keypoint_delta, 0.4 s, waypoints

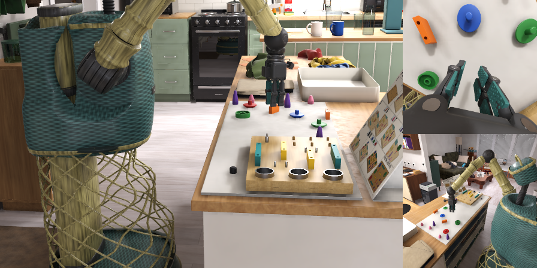R 265 470 1914, 0 100 -1, 28 -1 -96, 30. Base. Camera 562, -1 30 95, 100 2 0

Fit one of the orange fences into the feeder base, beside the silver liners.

R512506621479499489522500515 B500500500
